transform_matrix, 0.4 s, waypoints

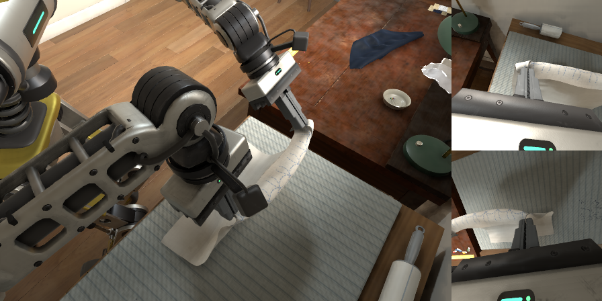R 430 -370 218, 26 -7 -96, -67 -73 -13, 2. L 591 -190 195, 56 -48 -68, -67 -74 -3, 2. Camera 396 -551 611, 9 59 -80, 99 -11 2
right matrix: 0.699 -0.666 0.260 0.430 -0.675 -0.734 -0.065 -0.370 0.234 -0.130 -0.963 0.218; gripper: 0.002
left matrix: 0.483 -0.675 0.558 0.591 -0.476 -0.737 -0.479 -0.190 0.735 -0.034 -0.678 0.195; gripper: 0.002

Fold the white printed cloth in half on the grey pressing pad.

right matrix: 0.709 -0.671 0.215 0.451 -0.675 -0.735 -0.070 -0.388 0.205 -0.096 -0.974 0.150; gripper: 0.000
left matrix: 0.478 -0.680 0.555 0.611 -0.466 -0.732 -0.496 -0.208 0.744 -0.021 -0.668 0.127; gripper: 0.000
